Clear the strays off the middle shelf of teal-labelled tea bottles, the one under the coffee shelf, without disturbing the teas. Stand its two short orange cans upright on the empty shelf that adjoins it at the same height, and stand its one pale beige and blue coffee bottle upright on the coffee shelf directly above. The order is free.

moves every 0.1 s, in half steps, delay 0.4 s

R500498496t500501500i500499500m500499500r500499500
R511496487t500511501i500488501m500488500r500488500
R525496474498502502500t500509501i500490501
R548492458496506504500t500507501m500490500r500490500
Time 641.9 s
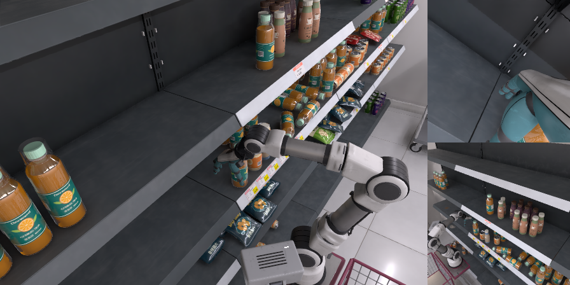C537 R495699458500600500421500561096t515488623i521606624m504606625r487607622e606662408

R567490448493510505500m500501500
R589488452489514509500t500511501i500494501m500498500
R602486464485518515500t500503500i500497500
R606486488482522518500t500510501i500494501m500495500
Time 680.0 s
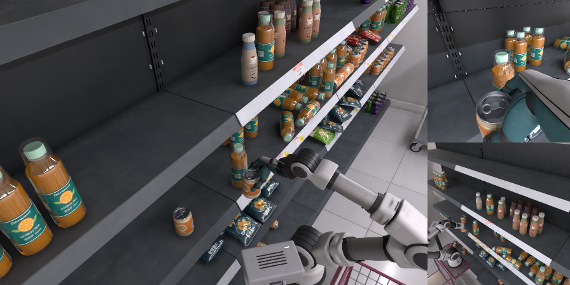C537 R513695446439579493488500599058t515510625i522583626m504583625r487577622e625689371

R403538511498484502500
R414544520500486502500
R433544526500490502500
R448540523500492502500
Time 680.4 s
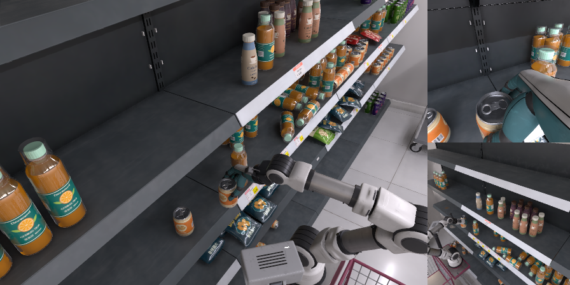C537 R495697440441579486477500597058t515509625i522582626m504583625r487577622e617678378

R466532517
R481524510500496502500
R494516503
R498512500
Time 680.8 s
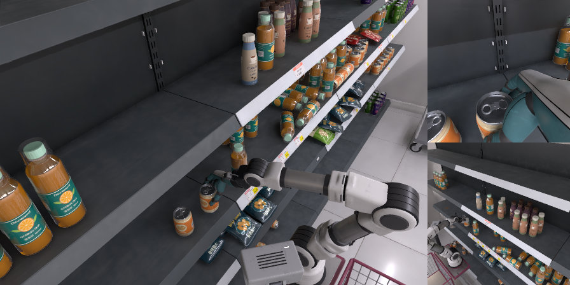C537 R475707445442579480468500595058t515509625i522582626m504583625r487577622e604666387

R500506498
hold
hold
hold
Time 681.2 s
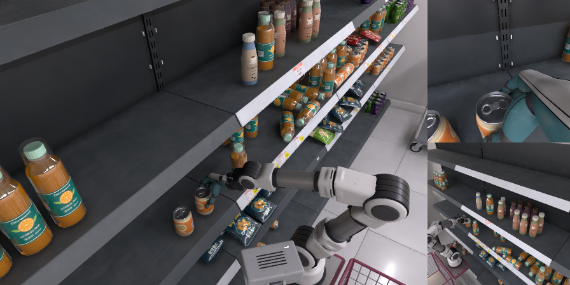C537 R472713447442579479465500594058t515509625i522582626m504583625r487577622e599663392

R500498496t501519498i499489499m500493499r500498500
Rt500501500i500499500m500499500r500499500
R502496498t500498500i500502500m500502500r500502500
Rt500497500i500504500m500504500r500505500
Rt500491500i500511500m500511500r500514500
Rt500486499i500514500m500513500r500518500
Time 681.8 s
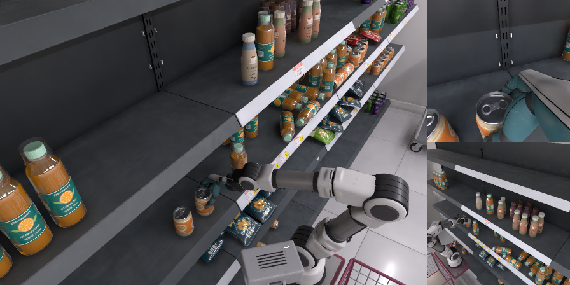C537 R471714447442579479465500594059t515509625i522582626m504583625r487577622e599663392

Rt500491500i500509500m500509500r500514500
Rt500498500
Ri499500500
hold
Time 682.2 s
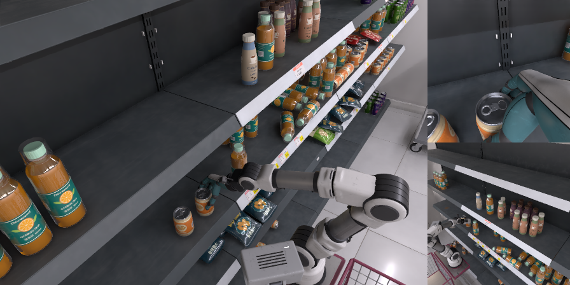C537 R472713447442579479465500594070t515503625i522588626m504589626r487583622e599663392

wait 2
R508490499
R518474504
R536454505
R554440505
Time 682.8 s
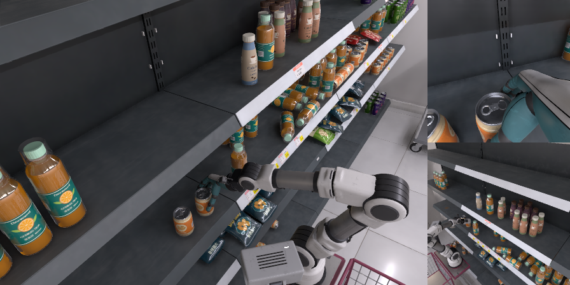C537 R472713447442579479465500594086t515496625i521597626m504597626r487597622e599663392

R570432499e563534492
R584434488e572542487
R584442480e568546483
R576450479e556542481
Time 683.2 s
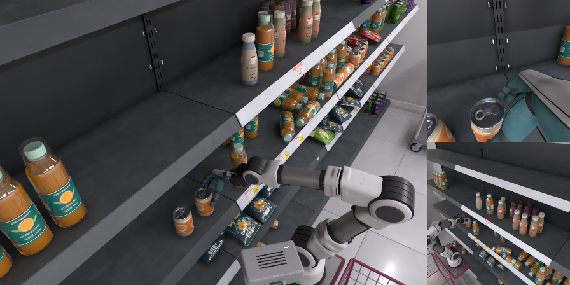C537 R477707448442579479466500594086t515496625i521597626m504597626r487597622e603664392

R560460482e542532486
R542472486e527522493
R525482490
R511490495
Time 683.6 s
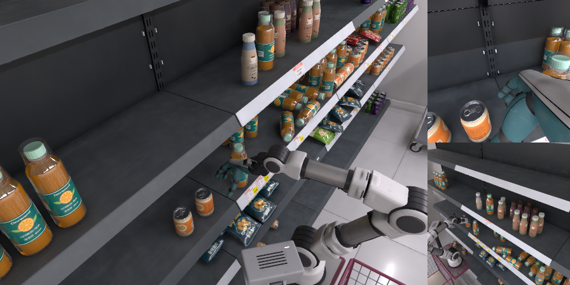C537 R493695446442578479466500594086t515496625i521597626m504597626r487597622e617672389

hold
R500498496
hold
hold
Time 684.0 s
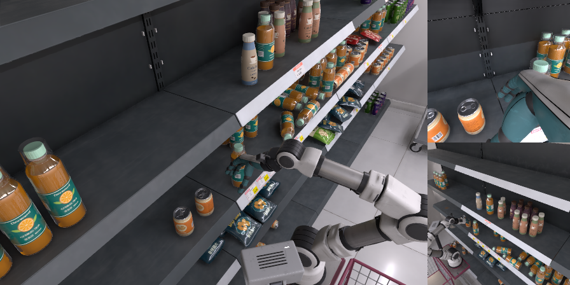C537 R501690444442579479466500594086t515496625i521597626m504597626r487597622e623678387

hold
hold
hold
hold
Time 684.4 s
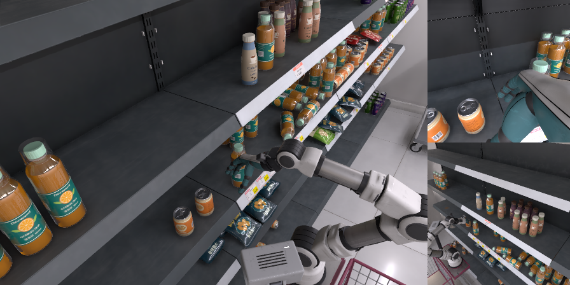C537 R501690444442579479465500594086t515496625i521597626m504597626r487597622e623678387

hold
hold
hold
hold
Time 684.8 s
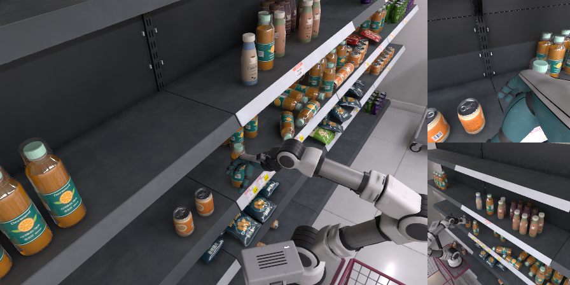C537 R501690444442579479465500594086t515496625i521597626m504597626r487597622e623678387

done
